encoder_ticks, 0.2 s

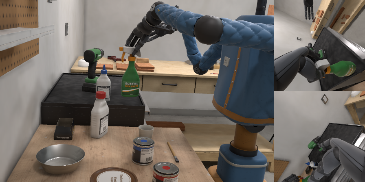R joints 11 41 40 136 71 -89 104, 420 -367 410, 56 81 -18, 70 -58 -43, 96, tips 17 -13 122, 29 106 124, 6 107 125, -18 107 121. L joints 95 14 -80 87 75 -59 -17, 556 -62 328, 45 6 -89, -12 99 1, 18, tips 17 -27 124, 25 -62 124, 6 -61 125, -14 -61 120. Torso joints 471. Camera 688 1230 479, -12 -96 -25, -99 11 7
2179,2510,2498,3593,2859,1032,3233,96,17,-13,122,29,106,124,6,107,125,-18,107,121,3124,2213,1135,3033,2906,1376,1856,18,17,-27,124,25,-62,124,6,-61,125,-14,-61,120,471

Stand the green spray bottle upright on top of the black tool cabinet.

2178,2510,2499,3594,2860,1032,3233,96,17,-13,122,29,106,124,6,107,125,-18,107,121,3116,2111,1153,2899,2949,1393,1744,3,19,-59,111,24,-44,117,6,-49,119,-14,-59,120,471
